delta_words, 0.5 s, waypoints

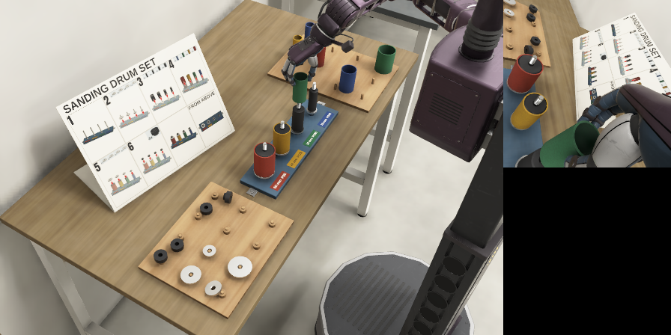R 122 908 1121, 0 100 0, -97 0 -24, 32, tips 13 16 104, 20 60 106, 5 61 105, -8 36 48, -19 35 43. Base. Camera 1107, 0 74 67, 100 0 0

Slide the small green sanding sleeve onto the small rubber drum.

R down 29 tipaway 1 close 16t502519496i499490498m500492498r500500501l501500500 B500500500
